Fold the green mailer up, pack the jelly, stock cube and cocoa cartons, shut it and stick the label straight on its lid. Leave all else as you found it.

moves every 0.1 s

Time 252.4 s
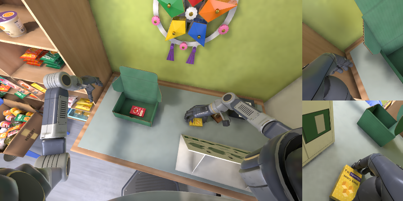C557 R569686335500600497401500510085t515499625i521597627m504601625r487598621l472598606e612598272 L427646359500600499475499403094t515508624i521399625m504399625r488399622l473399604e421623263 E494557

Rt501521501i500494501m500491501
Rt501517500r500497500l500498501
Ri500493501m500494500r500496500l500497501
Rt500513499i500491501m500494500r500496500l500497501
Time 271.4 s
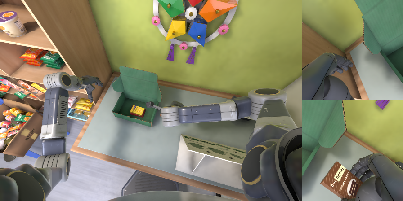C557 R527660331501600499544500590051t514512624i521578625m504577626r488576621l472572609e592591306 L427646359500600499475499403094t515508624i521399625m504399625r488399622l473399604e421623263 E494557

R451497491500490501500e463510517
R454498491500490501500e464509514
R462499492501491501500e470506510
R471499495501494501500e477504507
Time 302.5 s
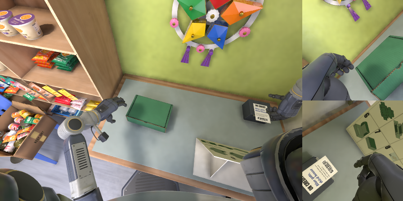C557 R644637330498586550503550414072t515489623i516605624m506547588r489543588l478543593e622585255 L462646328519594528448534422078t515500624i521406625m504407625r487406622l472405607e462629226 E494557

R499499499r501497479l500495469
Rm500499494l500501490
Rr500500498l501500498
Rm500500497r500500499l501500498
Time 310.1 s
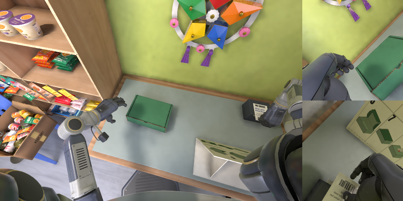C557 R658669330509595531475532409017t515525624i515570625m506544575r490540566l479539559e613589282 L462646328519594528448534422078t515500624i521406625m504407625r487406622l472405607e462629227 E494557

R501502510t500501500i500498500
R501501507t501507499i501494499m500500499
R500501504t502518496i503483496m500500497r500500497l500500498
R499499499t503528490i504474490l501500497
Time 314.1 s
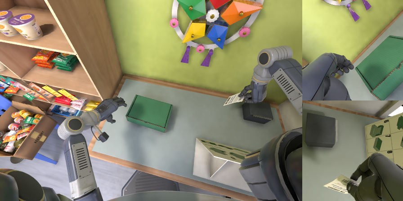C557 R609634344472591531563542434000t515543622i517551623m507545563r490543556l478542551e621581271 L462646328519594528448534422078t515500624i521406625m504407625r487406622l472405607e462629226 E494557

R447499498500471501500e497502508
R447499499500472500500e495502513
R447499499500472500500e494500517
R446499499500472500500e493499520
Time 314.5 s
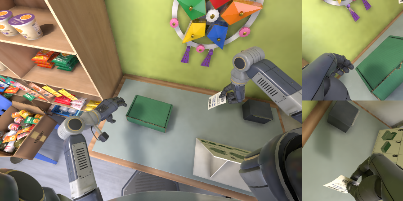C557 R588634343462591517583542462000t515543622i517551623m507545563r490543556l478542551e619582276 L462646328519594528448534422078t515500624i521406625m504407625r487406622l472405607e462629226 E494557

R446500499500472500500e491499523
R446500500500473501500e489499525
R447500500500473501500e487498527
R447501499500472500500e484498529
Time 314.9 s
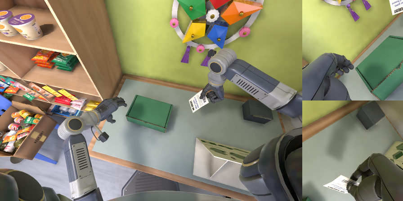C557 R561635343458591498591542505000t515543622i517551623m507545563r490543556l478542551e614581287 L462646327519594528448534422078t515500624i521406625m504407625r487406622l472405607e462629226 E494557

R446501499500472500500e481498531
R445501499500472501500e477498532
R445501499500472501500e475498531
R445502499500471500500e472497531
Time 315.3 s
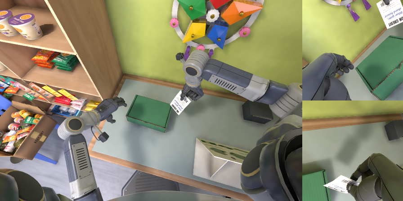C557 R538635342463591480580542543000t515543622i517551623m507545563r490543556l478542551e604580301 L462646327519594528448534422078t515500624i521406625m504407625r487406622l472405607e462629226 E494557

R445502498500471500500e469497530
R445502498500471501500e466497528
R446503498500471501500e463497526
R447503499501471501500e463496523
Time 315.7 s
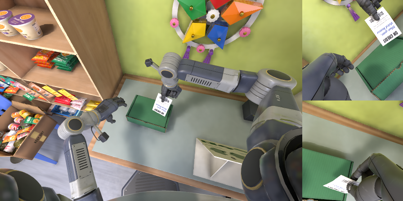C557 R514637341476590465553543573000t515543622i517551623m507545563r490543556l478542551e589578313 L462646327519594528448534422078t515500624i521406625m504407625r487406622l472405607e462629226 E494557

R451503499501473501500e464496519
R462502498501479500500
R474502498501485500500
R488500499500492501500
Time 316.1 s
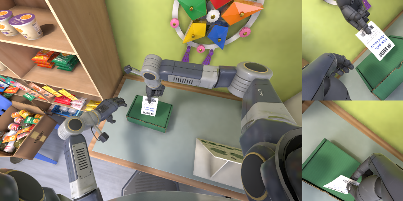C557 R500638340487591460529542586000t515543622i517551623m507545563r490543556l478542551e576577320 L462646327519594528448534422078t515500624i521406625m504407625r487406622l472405607e463629226 E494557

hold
R501500499
hold
hold
hold
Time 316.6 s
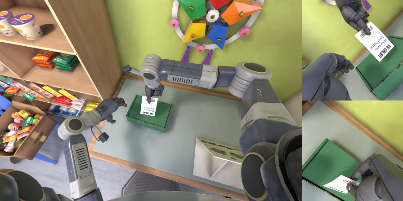C557 R500638341486591460529543586000t515543622i517551623m507545563r490543556l478542551e575578320 L462646327519594528448534422078t515500624i521406625m504407625r487406622l472405607e462629226 E494557

R500504499500503499500
R500510499500506497500t506525488i505475486
R500515498499508496500
R500517499499509496500
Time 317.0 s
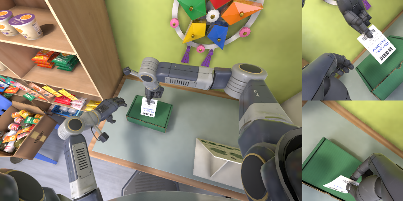C557 R500642341486591460537542583000t515542623i517551623m507545562r490543556l478542551e573580320 L462646327519594528448534422078t515500624i521406625m504407625r487406622l472405607e462629226 E494557

R500515500499507497500
R500511500499505498500
R502509502e496501501
R503510506e498500501
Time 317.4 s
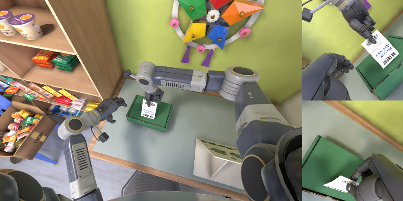C557 R500648341486591460545542579000t515542623i517551623m507545562r490543556l478542551e570582320 L462646327519594528448534422078t515500624i521406625m504407625r487406622l472405607e463629226 E494557

R504509510
R504509512
R505511513
R504513511
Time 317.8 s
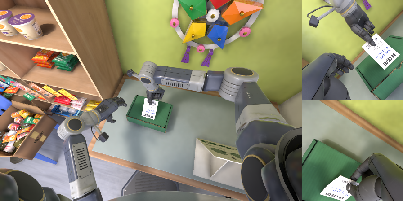C557 R502653347486590460545542579000t515542623i517551623m507545562r490543556l478542551e570583320 L462645327519594528448534422078t515500624i521406625m504407625r487406622l472405607e462629226 E494557

R503513509
R503514508
R503514506
R502513504
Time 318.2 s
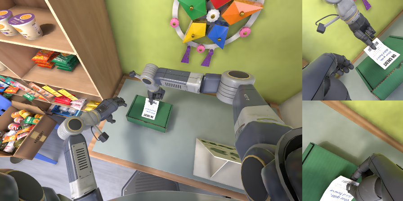C557 R503659351486590460545542579000t515542623i517551623m507545562r490543556l478542551e569585319 L462645327519594528448534422078t515500624i521406625m504407625r487406622l472405607e462629226 E494557

R502512503
R501511502e496502500
R501507500
hold
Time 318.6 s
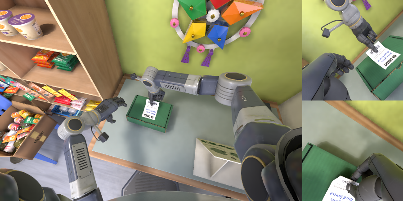C557 R503664352486591460545542579000t515542623i517551623m507545562r490543556l478542551e568587319 L462646327519594528448534422078t515500624i521406625m504407625r487406622l472405607e462629226 E494557

R500499499
hold
hold
hold
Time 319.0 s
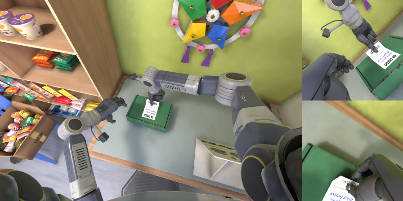C557 R503664352486591460545542579000t515542623i517551623m507545562r490543556l478542551e568587319 L462646327519594528448534422078t515500624i521406625m504407625r487406622l472405607e463629226 E494557

L509502498
Rt507525487i505475485 L520505498501500500500
L532511497501500499500
L540518496501500499500
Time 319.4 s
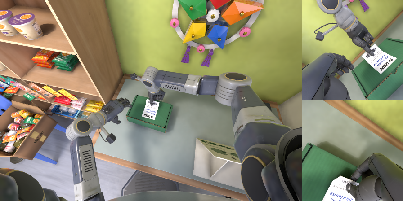C557 R503664352486591460545542579000t515542623i517551623m507545562r490543556l478542551e568587319 L470648327519594529448535422078t515500624i521406625m504407625r487406622l472405607e465628222 E494557

L543524495502500499500
L542527495e511491484
L535525496502500499500e508494490
L525522498e503497495
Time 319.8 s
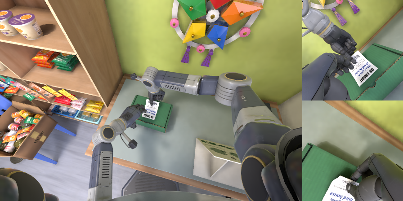C557 R503664352486591460545542579000t516542623i517551623m507545562r490543556l478542551e568587319 L488660326520593531449537423078t515500624i521406625m504407625r487406622l472405607e469624215 E494557

L515520500e498501500
L506519503e495503504
L501518503e495504506
L500518501
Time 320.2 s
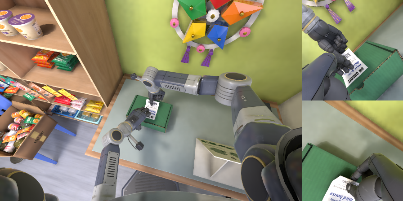C557 R503664352486591460545542579000t516542623i517551623m507545562r490543556l478542551e568587319 L492668327521593531449537423078t515500624i521406625m504407625r487406622l472405607e468625216 E494557

L499515499
Rt505519491i504481489 L499511497
R499499498t502507498i501493497 L499507497
R499499497t500499500i500501500
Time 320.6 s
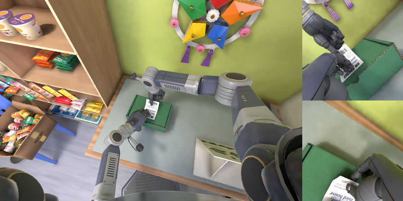C557 R503664352486591460545542579000t515541623i517551623m507545562r490543556l478542551e568587319 L492672327521592532449539423080t515500624i521406625m504404624r487406622l472405607e467625216 E494557

R498499497t500498500i500502500
R498499497t500500499i501500500 Li500501501m499504502
R498498497t500499500i500501500
Rt500497500i499503500 Li500502501m499504502
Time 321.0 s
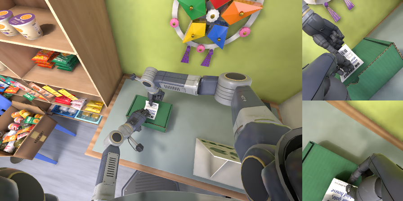C557 R503663351486591460545542579000t515539623i517554623m507545562r490543556l478542551e568587319 L492672327521592533449539423080t515500624i521406626m504405625r487406622l472405607e467625216 E494557

R501499503 Lm499505501
R503499509
R504499512i500502500
R505499512i500502500 Lm500506501
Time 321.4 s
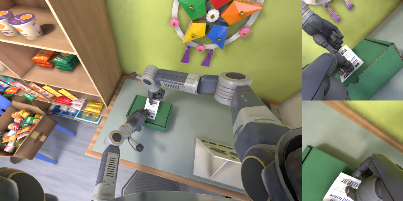C557 R504663354486591460545542579000t515537623i516556623m507545562r490543556l478542551e567586319 L492672327522592533449539423079t515500624i521407626m504405625r487406622l472405607e467625216 E494557

R504497511t501497501i500502501m500499504r500498503l501498503 Li501501499
R504493510t500494501i499505502r500497504l500499503 L500504498m500506501
R503485509t500494501i499506502m500499508r500498506l501498506 L500497499
R504479508t500495501i499505501m500500505r500499503l501499503e503487504 L500488499m500507501
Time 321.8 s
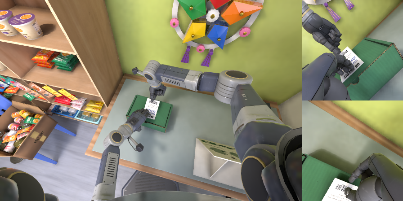C557 R505660359486591460545542579006t515532624i516561625m507543567r490540560l478540554e567585320 L492672327521592532449539423078t515500624i522408625m504407626r487406622l472405607e467625216 E494557

R507481502502498500500r500500502l500500502 L500476498i499499500m500505500
R513485492503496499500t500496500i500504500m500500502r500500502l500500502 L499469497m500498499
R523485481506493499500t500494500i500506500 L501474500499500501500m500496499
R531482474508489500500t500497500i500503500m499500502r500500502 L503483504497499502500t500496500i500504500m500500499r500504500l500503502
